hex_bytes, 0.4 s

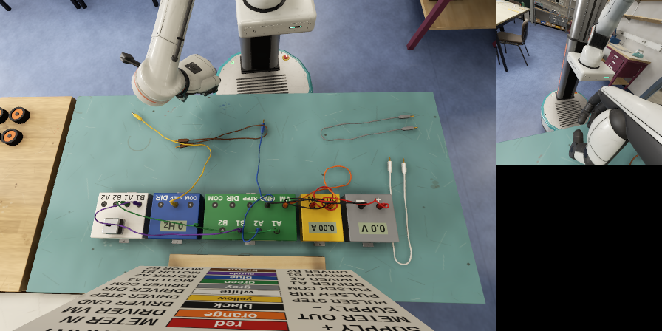R -212 690 492, -24 96 14, 60 3 80, 4, tips 24 48 155, 25 86 157, 9 62 105, -14 57 94, -30 55 84. Base. Camera 774, -4 95 32, 100 5 0

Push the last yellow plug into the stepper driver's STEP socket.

84F82C8CF7A2838800F80800800800800800800800800800800800800800800800800800800
